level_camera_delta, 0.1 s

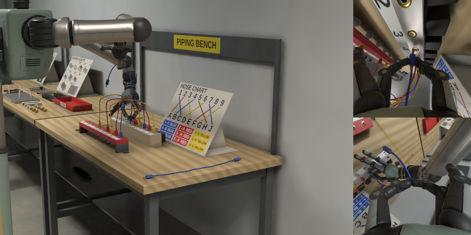R -283 245 2425, -13 64 76, -11 -77 63, 0, tips 0 -11 129, 23 77 145, 0 5 131, -23 89 140. L -229 511 2424, 7 80 -60, 94 15 31, 7, tips 0 13 144, 23 -99 132, 0 -11 145, -23 -99 132. Base. Camera 608, 0 21 98, 100 0 0

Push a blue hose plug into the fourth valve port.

R501499500500500500501t500504498i500501500m500493496r500500499 L500497500500499499493t500475486i500506505m500535477r500506505 B500500500
